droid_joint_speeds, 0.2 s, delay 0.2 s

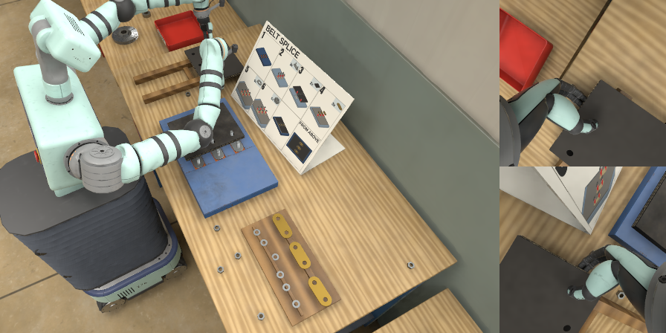R joints 85 9 -35 66 99 -125 -151, 595 99 884, 23 73 -64, -20 -61 -76, 38, tips 13 14 104, 18 64 105, 4 65 105. L joints 95 54 -79 44 143 -105 122, 661 283 883, -15 -75 -64, -12 -63 77, 38, tips 13 -14 104, 18 -65 106, 3 -65 105. Torso joints 157. Base. Camera 167 -882 1887, 28 48 -83, 87 -50 0

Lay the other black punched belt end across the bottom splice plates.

[0.00, 0.00, 0.00, 0.00, 0.00, 0.00, 0.00, 0.65, 0.000, 0.000, 0.000, 0.000, 0.000, 0.000, 0.000, 0.000, 0.000, 0.00, 0.00, 0.00, 0.00, 0.00, 0.00, 0.00, 0.67, 0.000, 0.000, 0.000, 0.000, 0.005, 0.000, 0.000, 0.000, 0.000, 0.000, 0.000, 0.000, 0.00]
